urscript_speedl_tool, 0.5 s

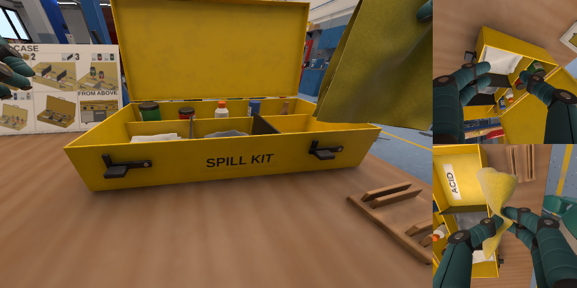R 217 -50 192, -1 100 0, 13 0 -99, 0, tips 0 -10 145, 12 6 145, -12 5 148. L -259 13 202, 22 90 39, -50 -24 83, 40, tips 0 29 146, 12 -28 147, -12 -28 147. Base. Head -8 30. Camera 1067, 0 50 87, 100 0 0

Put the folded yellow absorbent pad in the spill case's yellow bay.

speedl(in_tool([0.000, 0.000, 0.000, 0.00, 0.00, 0.00]), a=5) # right
rq_move(255) # right
set_thumb([0.000, 0.000, 0.000]) # right
set_index([0.000, 0.000, 0.000]) # right
set_middle([0.000, 0.000, 0.000]) # right
speedl(in_tool([0.000, 0.000, 0.000, 0.00, 0.00, 0.00]), a=5) # left
rq_move(172) # left
set_thumb([0.000, 0.000, 0.000]) # left
set_index([0.000, 0.000, 0.000]) # left
set_middle([0.000, 0.000, 0.000]) # left
set_base([0.006, -0.038, 0.012])
set_head([0.00, 0.00])
